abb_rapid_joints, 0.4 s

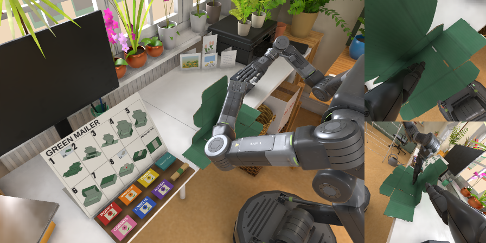R joints 27 31 4 94 78 -98 -58, 460 -271 868, 7 20 -98, 29 93 21, 29, tips 56 104 74, 27 143 97, 4 153 102, -17 145 97, -40 123 85. L joints 59 16 -70 94 58 -100 67, 378 4 795, -61 3 -79, -79 3 61, 30, tips 55 -104 74, 27 -144 96, 4 -154 101, -17 -144 97, -40 -123 85. Torso joints 271. Base. Camera 52 760 1609, 48 -54 -69, -76 -65 -2
T_ROB_R: MoveAbsJ [27.4,31.2,3.8,94.2,77.6,-97.7,-57.9], vmax, fine, tool0;
T_ROB_R: g_MoveTo 29.5;
T_ROB_R: Set_thumb [55.9,103.8,74.1];
T_ROB_R: Set_index [26.5,143.3,96.7];
T_ROB_R: Set_middle [4.5,153.1,102.2];
T_ROB_R: Set_ring [-17.5,144.6,97.3];
T_ROB_R: Set_little [-40.1,122.8,85.1];
T_ROB_L: MoveAbsJ [58.7,15.5,-70.3,93.8,57.6,-100.1,67.1], vmax, fine, tool0;
T_ROB_L: g_MoveTo 29.9;
T_ROB_L: Set_thumb [55.2,-103.9,74.1];
T_ROB_L: Set_index [27.1,-143.7,96.5];
T_ROB_L: Set_middle [4.2,-153.8,101.4];
T_ROB_L: Set_ring [-17.4,-144.3,97.5];
T_ROB_L: Set_little [-39.6,-123.1,85.4];
Set_torso [270.8];
Set_base [0.0,0.0,0.0];

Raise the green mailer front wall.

T_ROB_R: MoveAbsJ [8.3,27.2,13.0,110.7,77.2,-91.4,-54.6], vmax, fine, tool0;
T_ROB_R: g_MoveTo 29.8;
T_ROB_R: Set_thumb [56.5,103.8,74.0];
T_ROB_R: Set_index [27.2,143.0,96.5];
T_ROB_R: Set_ring [-17.5,144.9,96.9];
T_ROB_R: Set_little [-40.0,122.6,85.2];
T_ROB_L: MoveAbsJ [58.3,15.2,-70.1,91.5,59.3,-100.0,65.2], vmax, fine, tool0;
T_ROB_L: g_MoveTo 29.4;
T_ROB_L: Set_thumb [55.6,-103.9,73.6];
T_ROB_L: Set_index [27.2,-143.7,96.5];
T_ROB_L: Set_middle [7.3,-153.2,98.9];
T_ROB_L: Set_little [-39.5,-123.2,85.5];
Set_base [0.1,0.0,0.0];
